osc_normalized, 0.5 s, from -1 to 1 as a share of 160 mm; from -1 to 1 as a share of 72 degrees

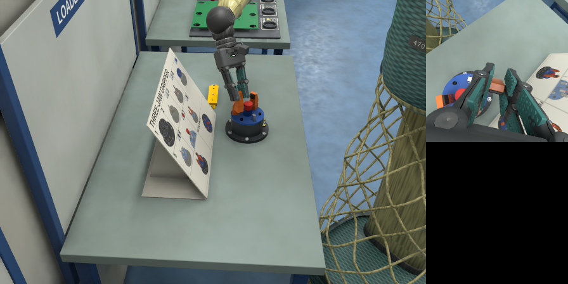R 447 -389 183, 8 56 -83, 99 -14 0, 20. Base. Camera 1175 522 944, -44 -64 -63, -82 57 0

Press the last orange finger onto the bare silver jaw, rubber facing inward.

[-0.321, 0.070, -0.097, 0.001, 0.000, -0.006, 1.00, 0.000, 0.000, 0.000]
